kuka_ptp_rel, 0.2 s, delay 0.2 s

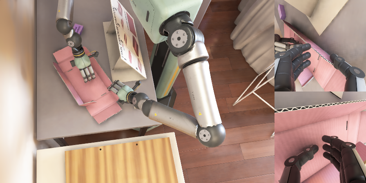R joints 52 38 -81 107 -55 -16 50, 408 -11 25, -2 50 -86, -4 86 50, 9, tips 0 -13 144, 23 13 147, 0 13 147, -23 13 147. L joints 43 77 -96 132 -15 -11 47, 309 141 60, 20 -66 -72, -30 66 -69, 45, tips 0 32 145, 23 -30 146, 0 -30 146, -23 -30 146. Torso joints 815. Base. Camera 534 605 1285, -24 -31 -92, -89 45 8

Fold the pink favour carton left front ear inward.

R: PTP_REL {A1 0.00, A2 0.01, A3 0.01, A4 -0.05, A5 0.01, A6 0.06, A7 -0.04}
R: GRIP(22.6)
L: PTP_REL {A1 3.10, A2 -3.24, A3 2.00, A4 -2.78, A5 -5.28, A6 3.27, A7 1.51}
L: GRIP(44.9)
